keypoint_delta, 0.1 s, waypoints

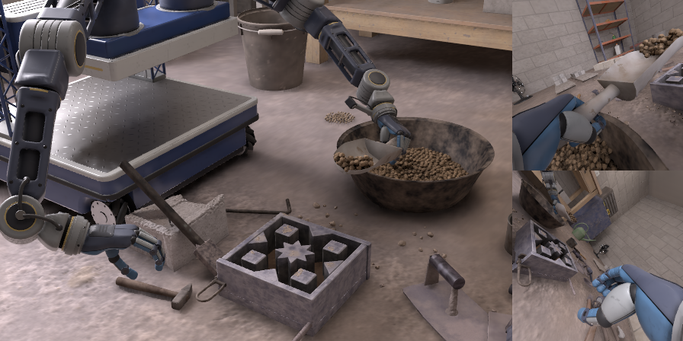R -217 632 897, 47 88 4, 88 -47 7, 40, tips 12 13 104, 18 66 105, 3 66 105, -10 67 102. L 289 684 1370, -25 82 -52, -66 25 71, 0, tips 15 -45 98, 13 -50 103, 5 -30 64, -8 -26 57. Camera 830, -2 45 89, 100 4 0

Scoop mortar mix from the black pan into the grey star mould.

R500500500503498501495503500t500500500i500500500m500500500r500500500 L484497424483496505478494501t498510503i500494502m500497493r500496493
